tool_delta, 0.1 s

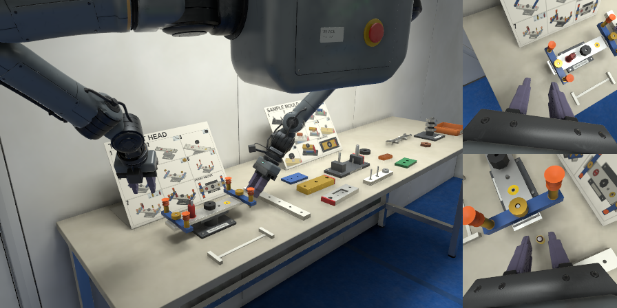R 61 555 1180, -53 81 -23, -40 0 92, 32. L -241 392 879, -2 86 51, 100 0 4, 34. Base. Camera 618, -1 33 94, 100 3 0

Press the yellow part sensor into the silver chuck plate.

R496499515500500499500 L500500500 B500500500
